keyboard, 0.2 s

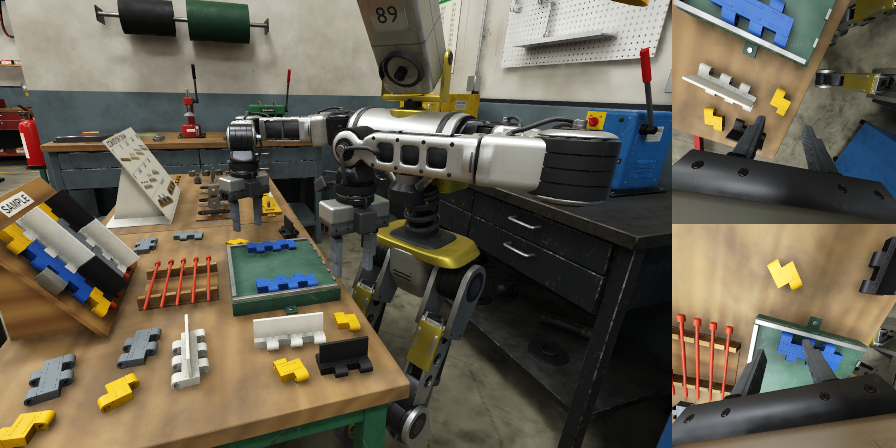R -214 314 864, 0 100 0, 69 0 73, 51. L 35 290 588, 1 100 0, 89 -1 46, 51. Base. Camera 412, 1 34 94, 100 -2 0

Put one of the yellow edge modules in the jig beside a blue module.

R> a9 w15 q2 L> a4 f15 e7
